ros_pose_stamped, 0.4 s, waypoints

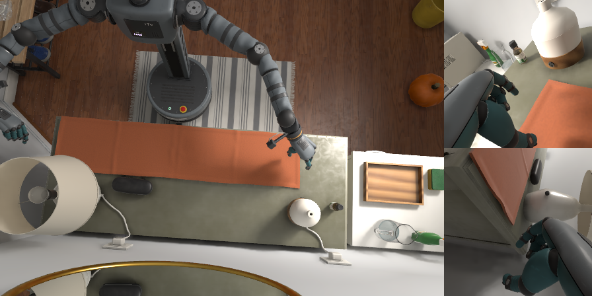R 545 -473 77, 65 -16 -74, 25 97 0, 31, tips 15 15 125, 15 78 125, 6 44 74, -10 40 66, -22 39 59. L 552 625 52, 28 11 -96, -59 -76 -26, 48, tips 16 -3 125, 15 -88 125, 6 -44 75, -10 -40 66, -21 -39 60. Camera 697 312 1259, -14 1 -99, -7 100 2
right_pose: {position: {x: 0.5448, y: -0.4732, z: 0.0770}, orientation: {x: 0.117, y: 0.926, z: -0.043, w: 0.356}}
right_gripper: {position: 0.0312}
right_thumb: {thumb_x: 0.0151, thumb_y: 0.0147, thumb_z: 0.1245}
right_index: {index_x: 0.0154, index_y: 0.0781, index_z: 0.1254}
right_middle: {middle_x: 0.0063, middle_y: 0.0437, middle_z: 0.0740}
right_ring: {ring_x: -0.0098, ring_y: 0.0401, ring_z: 0.0658}
right_little: {little_x: -0.0218, little_y: 0.0394, little_z: 0.0591}
left_pose: {position: {x: 0.5522, y: 0.6247, z: 0.0524}, orientation: {x: -0.932, y: 0.330, z: -0.114, w: 0.098}}
left_gripper: {position: 0.0479}
left_thumb: {thumb_x: 0.0156, thumb_y: -0.0031, thumb_z: 0.1247}
left_index: {index_x: 0.0153, index_y: -0.0883, index_z: 0.1254}
left_middle: {middle_x: 0.0062, middle_y: -0.0438, middle_z: 0.0746}
left_ring: {ring_x: -0.0097, ring_y: -0.0404, ring_z: 0.0663}
left_little: {little_x: -0.0213, little_y: -0.0390, little_z: 0.0596}

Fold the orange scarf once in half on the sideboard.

right_pose: {position: {x: 0.5450, y: -0.4731, z: 0.0769}, orientation: {x: 0.117, y: 0.926, z: -0.043, w: 0.356}}
right_gripper: {position: 0.0315}
right_thumb: {thumb_x: 0.0153, thumb_y: 0.0145, thumb_z: 0.1245}
right_index: {index_x: 0.0154, index_y: 0.0783, index_z: 0.1254}
right_middle: {middle_x: 0.0062, middle_y: 0.0439, middle_z: 0.0732}
right_ring: {ring_x: -0.0099, ring_y: 0.0402, ring_z: 0.0657}
right_little: {little_x: -0.0214, little_y: 0.0396, little_z: 0.0587}
left_pose: {position: {x: 0.5521, y: 0.6286, z: 0.0490}, orientation: {x: -0.956, y: 0.219, z: -0.189, w: 0.052}}
left_gripper: {position: 0.0391}
left_thumb: {thumb_x: 0.0146, thumb_y: -0.0087, thumb_z: 0.1248}
left_index: {index_x: 0.0145, index_y: -0.0839, index_z: 0.1254}
left_middle: {middle_x: 0.0062, middle_y: -0.0433, middle_z: 0.0744}
left_ring: {ring_x: -0.0102, ring_y: -0.0405, ring_z: 0.0662}
left_little: {little_x: -0.0208, little_y: -0.0390, little_z: 0.0599}
